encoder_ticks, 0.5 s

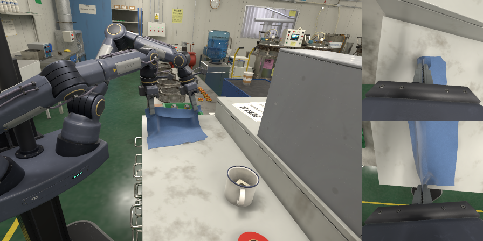R joints -63 82 48 31 -52 93 31, 239 388 105, 4 6 -100, 82 -57 0, 3. L joints 117 26 93 98 -46 57 -147, 355 557 104, 33 12 -94, 74 -65 17, 3. Torso joints 576. Camera 790 -213 456, -50 75 -43, 82 57 6
1328,2978,2592,2404,1455,3111,2405,3,3385,2346,3106,3159,1519,2696,370,3,576

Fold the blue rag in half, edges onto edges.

1374,2933,2620,2406,1437,3160,2365,0,3302,2326,3116,3087,1571,2775,380,6,576
